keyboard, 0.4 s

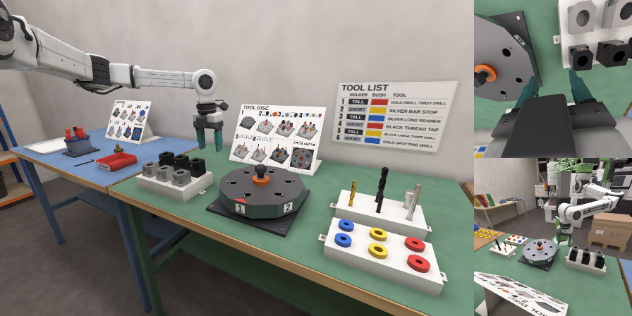R -107 242 755, 1 100 0, -88 0 48, 63. Base. Camera 415, -1 36 93, 100 4 0

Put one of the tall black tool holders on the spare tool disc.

> a57 f31 w28 e2
